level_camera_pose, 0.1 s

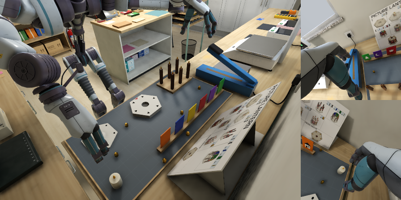R -201 414 285, 0 100 1, 68 1 -73, 71, tips 21 12 153, 30 103 155, 6 104 155. L 214 302 847, 0 100 0, -90 0 44, 119, tips 21 14 152, 30 -130 154, 6 -130 154. Base. Camera 610, -4 66 75, 100 7 0
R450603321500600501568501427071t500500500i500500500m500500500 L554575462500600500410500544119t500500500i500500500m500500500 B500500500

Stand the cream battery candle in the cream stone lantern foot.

R455609314500600500561500421072t500499500m500501500
